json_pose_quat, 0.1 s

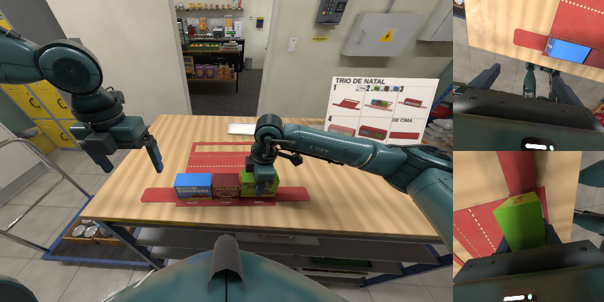R 406 -98 47, 0 0 -100, -100 -1 0, 49. L 355 218 191, 0 0 -100, 0 -100 0, 110. Base. Head 0 41. Camera 114 0 452, 75 0 -66, 0 -100 0
{"right": {"position": [0.406, -0.098, 0.047], "rotation": [0.002, 0.710, -0.704, 0.001], "gripper": 0.049}, "left": {"position": [0.355, 0.218, 0.191], "rotation": [0.000, 1.000, 0.000, 0.000], "gripper": 0.110}, "base": [0.000, 0.000, 0.000], "head": [-0.001, 0.721]}

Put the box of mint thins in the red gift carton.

{"right": {"position": [0.405, -0.096, 0.044], "gripper": 0.039}}
